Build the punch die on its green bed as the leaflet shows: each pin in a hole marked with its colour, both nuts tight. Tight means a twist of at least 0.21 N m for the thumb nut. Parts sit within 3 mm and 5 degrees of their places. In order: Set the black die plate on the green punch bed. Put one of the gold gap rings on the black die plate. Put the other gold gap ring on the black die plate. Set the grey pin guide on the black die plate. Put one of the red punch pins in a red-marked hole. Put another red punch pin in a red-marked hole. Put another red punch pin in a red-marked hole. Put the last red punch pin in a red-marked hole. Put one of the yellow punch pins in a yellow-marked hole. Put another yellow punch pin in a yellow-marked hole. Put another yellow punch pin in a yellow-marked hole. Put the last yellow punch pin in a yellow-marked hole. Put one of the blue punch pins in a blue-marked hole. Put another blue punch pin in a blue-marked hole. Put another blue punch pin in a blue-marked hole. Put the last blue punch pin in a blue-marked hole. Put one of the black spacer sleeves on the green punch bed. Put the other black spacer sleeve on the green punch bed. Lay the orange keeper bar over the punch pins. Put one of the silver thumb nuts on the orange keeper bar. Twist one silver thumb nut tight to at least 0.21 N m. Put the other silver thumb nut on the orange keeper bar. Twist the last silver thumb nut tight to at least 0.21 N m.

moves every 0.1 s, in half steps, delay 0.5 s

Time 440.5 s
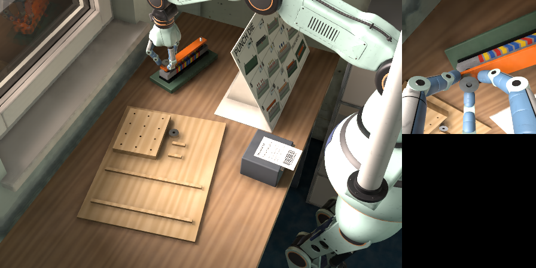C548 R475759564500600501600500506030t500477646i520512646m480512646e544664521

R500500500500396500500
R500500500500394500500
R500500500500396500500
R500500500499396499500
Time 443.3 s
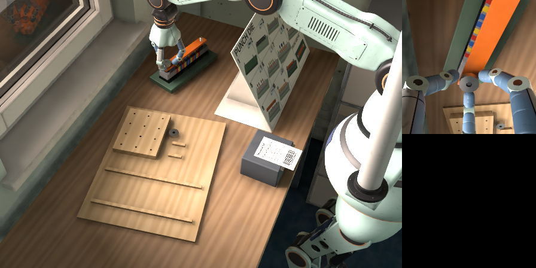C548 R475759563500600500572500430033t500475646i521513646m479513646e544664521

R500500500500506500500t500505500i496497500m504498500
R500500500500512500500t500499500i496497500m504497500
R501500499500546500500t500502499i499499499m501499499
R500500500500584500500t500507497i492496496m507495496
R500500500501602499500t500514495i486494493m513492493
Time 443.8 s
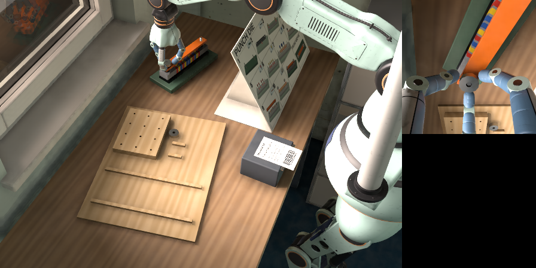C548 R475759563500600500574500433032t500476646i521512646m479512646e544664521

R500500500501606499500t500515493i482492490m516489491
R499500499500604500500
R499500499500606500500t500513494i482493491
R499498499500604500500
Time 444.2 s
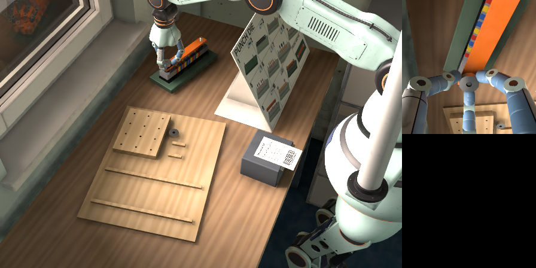C548 R476759563500600500562500421026t500478647i518509647m482511647e544664521

R497498500500606500500
R499500501500606500500
R499500501500604500500
R499500501500606500500
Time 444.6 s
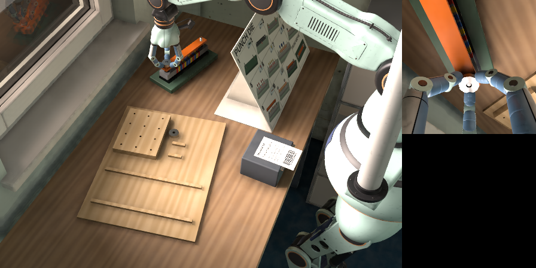C548 R476759564500600500490500401023t500481646i517508646m484511646e544664521

R499500501500604500500
R499498501500604500500i482495491m515488491
R499500501500606500500
R499500501500606500500
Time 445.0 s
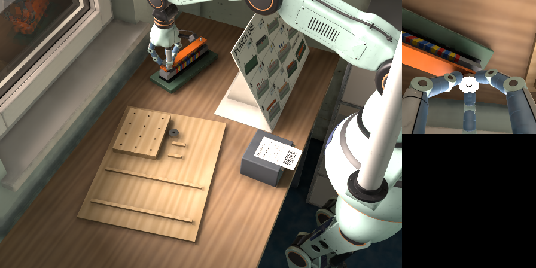C548 R476759563500600500423500437023t500481646i517508646m484511646e544664521

R500498503500606500500
R500500503500606500500
R500500503501606499500
R500498503501606499500
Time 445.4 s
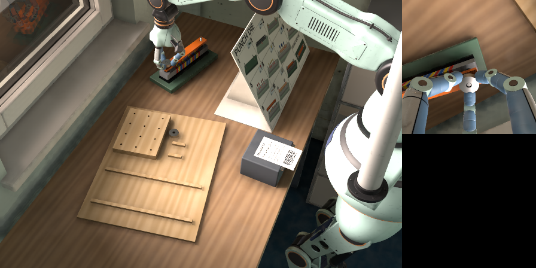C548 R475759563499600500400499500023t500481646i517508646m484511646e544664521

R501500501500604500500
R503500503500606500500
R501498501500604500500
R501500501500606500500
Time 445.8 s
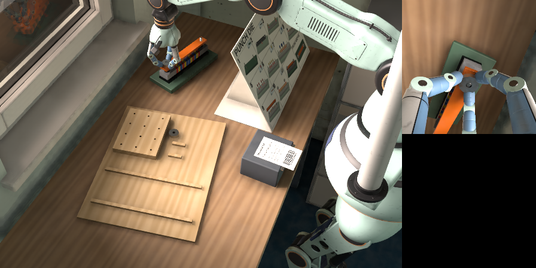C548 R475759563499600500437500577023t500481646i517509646m483510646e544664521

R503500500501606499500
R503498500501606499500
R503500500500606500500i482495492
R503500500500606500500
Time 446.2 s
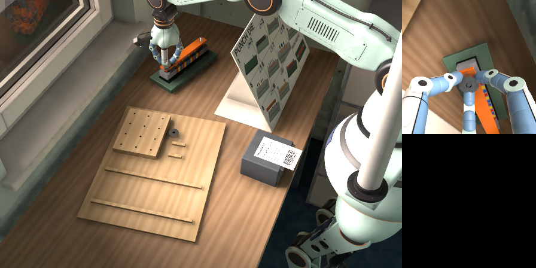C548 R475760563500600500510500600023t500481646i517509646m483510646e544665521

R501498499501604499500
R501498499501604499500
R501500499500598500500
R501500499500562500500
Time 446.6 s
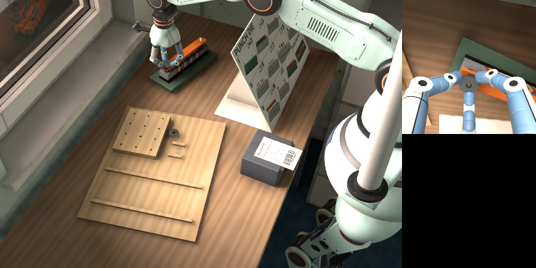C548 R475760564500600500578500563023t500481646i517509646m483510646e544665521

R500500497500522500500
R500500497
hold
Rt500510495i487496494m513492493
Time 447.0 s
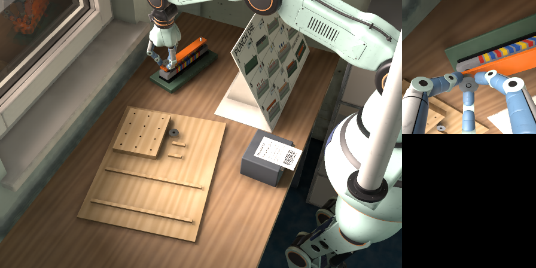C548 R475759564500600500600500490021t500482646i515509645m483509646e544664521

Rt500503498i495499498m505497498
R500500497500488500500t500499500i501501500m499500500
R500500497500452500500t500497500i503502500m497501500
R500500497500414500500t500497500m497502500
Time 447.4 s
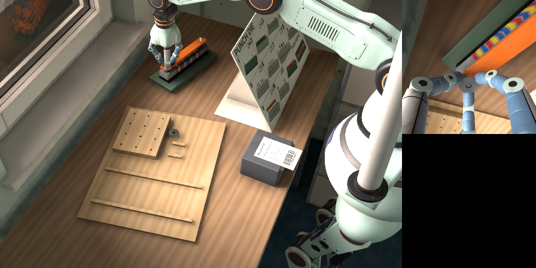C548 R476759564499600500593501463022t500481646i516510646m482510646e544664521

R500500497500398500500i502501500
R500500500500394500500m500501500
R500500500500396500500
R500500500500396500500
R500500500500396500500i501500500
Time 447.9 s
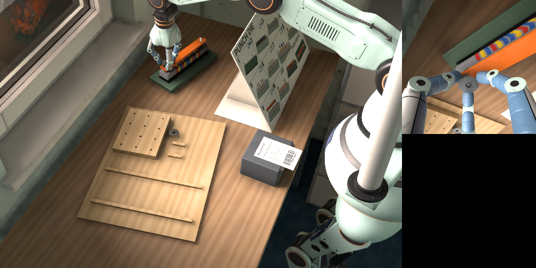C548 R475759564499600500599501486028t500478646i518511646m480510646e544664521

R500500500500394500500t500499500
R500500500500392500500i502500500m499501500
R500500500500396500500i501500500
R500500500499396499500t500499500
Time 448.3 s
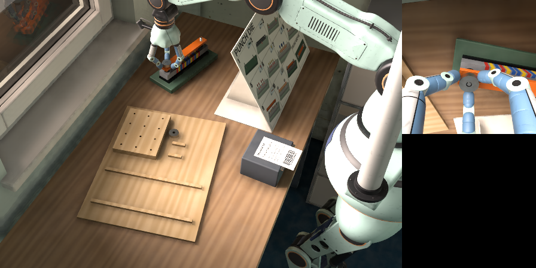C548 R476759563500600500580500560031t500477646i519512646m479512646e544664521

R500500500499396499500
R500500500499394501500
R500500500499394501500
R500500500500396500500i501501500
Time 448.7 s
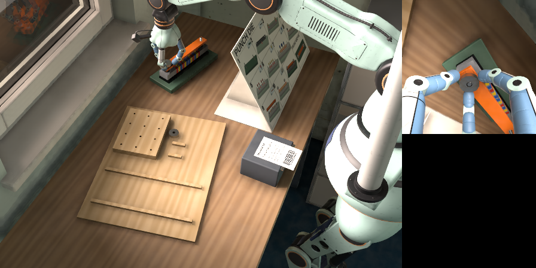C548 R476759563499600501513499599032t500476646i521512646m479512646e544664521

R500500500500394500500
R500500500500394500500
R500500500500396500500
R500500500500396500500
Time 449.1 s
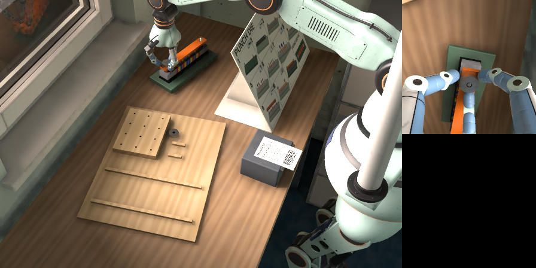C548 R476759563499600500439499580033t500475646i521512646m478512646e544664521

R500500500500396500500
R500500500500396500500
R500500500500394500500
R500500500500394500500
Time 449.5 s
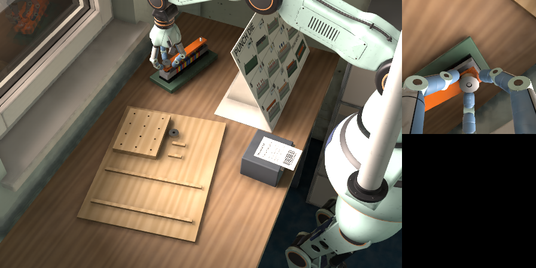C548 R476759563499600500401499513034t500475646i522513646m478512646e544664521

R500500500500394500500
R500500500500396500500
R500500500500396500500
R500500500500394500500
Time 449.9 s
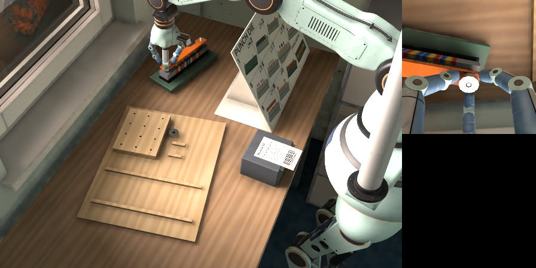C548 R476759563499600500421500439034t500475646i522513646m478512646e544664521

R500500500500396500500
R500500500500394500500
R500500500500400500500
R500500500500438500500
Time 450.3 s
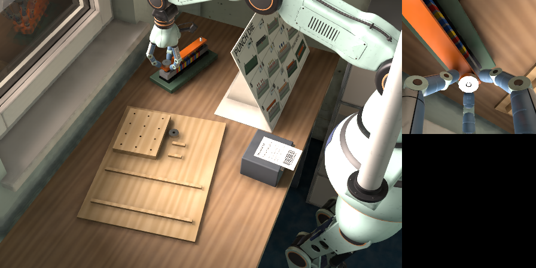C548 R476759563500600500487500401034t500475646i522513646m478512646e544664521

R500500500500480500500
hold
hold
R500500500500502500500t500504500i497498500m504498500
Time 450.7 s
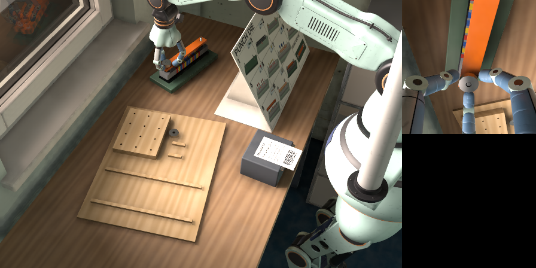C548 R476759563500600500561500421034t500475646i522513646m478512646e544664521

R500500500500504500500
R500500500500506500500i497498500
R500500500500512500500t500504500i497498500m504498500
R499500499500546500500t500499500i497498500m499500500
R499502499500584500500i496498500m499500500
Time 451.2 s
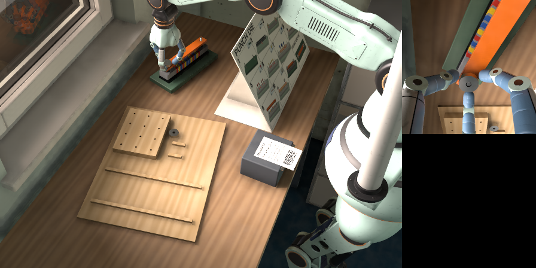C548 R476759563500600500574500433034t500475646i522513646m478512646e544664521

R501502499500600500500t500503499i497499499m504498499
R500500500500604500500t500510496i490496495m511494495
R499500499500606500500t500514494i484493491m517490491
R497500500500604500500t500514494i482492490m517489490
